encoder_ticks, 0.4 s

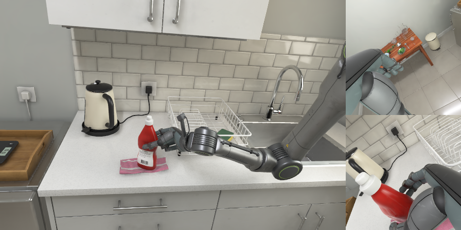R joints 5 13 109 -40 -79 137, 607 -494 116, 85 -23 -46, -34 -93 -16, 66, tips 18 14 148, 28 98 149, 8 98 149, -12 48 79, -25 46 71. L joints 21 136 124 119 -53 37, 447 408 617, 0 0 -100, -100 0 0, 114, tips 18 13 147, 25 -124 148, 5 -124 149, -15 -125 145, -33 -123 122. Torso joints 927. Camera 668 255 603, -16 -88 -44, -99 14 9
2100,2191,3289,1598,1148,3606,66,18,14,148,28,98,149,8,98,149,-12,48,79,-25,46,71,2291,3593,3455,3399,1440,2467,114,18,13,147,25,-124,148,5,-124,149,-15,-125,145,-33,-123,122,927

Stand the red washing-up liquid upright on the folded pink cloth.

2074,2182,3388,1598,1095,3554,85,18,4,148,28,107,149,8,107,149,-12,48,78,-25,47,70,2292,3592,3455,3399,1440,2467,114,18,13,147,25,-124,148,5,-124,149,-15,-125,145,-33,-123,122,927
